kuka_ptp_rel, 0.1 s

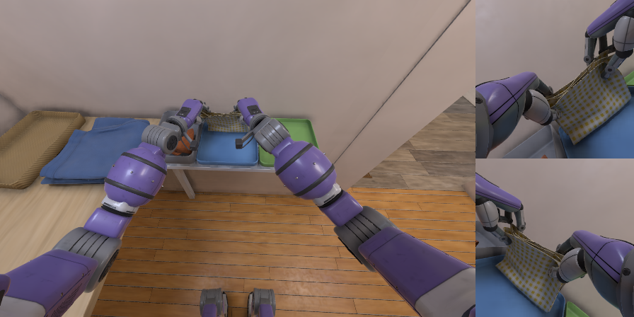R joints 53 16 -40 94 -4 -38 38, 632 -6 906, 55 22 -80, 77 23 59, 0, tips 17 44 123, 24 59 126, 6 57 125, -10 43 56. L joints 44 21 -21 92 26 -26 3, 646 120 895, 59 -25 -77, -73 23 -64, 0, tips 16 -43 123, 24 -57 126, 6 -56 125, -10 -43 56. Torso joints 443. Base. Head 0 54. Camera 154 0 1317, 58 0 -81, 0 -100 0

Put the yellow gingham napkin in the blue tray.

R: PTP_REL {A1 -1.28, A2 0.05, A3 0.27, A4 0.67, A5 -1.23, A6 0.59, A7 0.24}
L: PTP_REL {A1 -1.01, A2 -0.02, A3 0.27, A4 0.79, A5 -0.42, A6 0.13, A7 0.08}
